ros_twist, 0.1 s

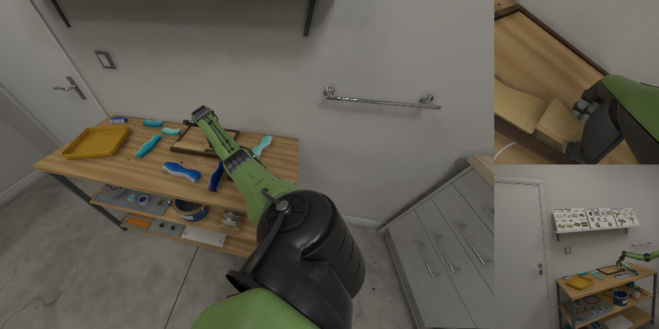R 598 -537 900, -7 13 -99, 33 -93 -15, 33, tips 15 23 124, 23 70 125, 6 71 125, -10 43 55. Base. Head -57 46. Camera 94 -68 1445, 38 -59 -72, -84 -54 0

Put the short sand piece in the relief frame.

twist: {linear: {x: -0.011, y: -0.002, z: -0.006}, angular: {x: -0.08, y: 0.03, z: -0.01}}
gripper: {position: 0.018}
thumb: {thumb_x: 0.000, thumb_y: 0.000, thumb_z: 0.000}
index: {index_x: 0.000, index_y: 0.000, index_z: 0.000}
middle: {middle_x: 0.000, middle_y: 0.000, middle_z: 0.000}
ring: {ring_x: 0.000, ring_y: 0.000, ring_z: 0.000}
cmd_vel: {linear: {x: 0.000, y: 0.000}, angular: {z: 0.00}}
head: {pan: 0.00, tilt: 0.00}
